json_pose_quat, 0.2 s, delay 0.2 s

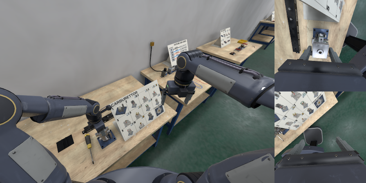R 391 -214 369, 0 0 -100, 0 -100 0, 110. L 378 198 153, 0 0 -100, -83 -56 0, 61. Base. Camera 55 -5 771, 72 -4 -69, -6 -100 0
{"right": {"position": [0.391, -0.214, 0.369], "rotation": [0.000, -1.000, 0.001, 0.001], "gripper": 0.110}, "left": {"position": [0.378, 0.198, 0.153], "rotation": [0.001, 0.882, -0.471, 0.001], "gripper": 0.061}, "base": [0.000, 0.000, 0.000]}

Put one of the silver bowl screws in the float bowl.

{"right": {"rotation": [0.000, -1.000, 0.001, 0.000]}, "left": {"position": [0.404, 0.216, 0.190]}}
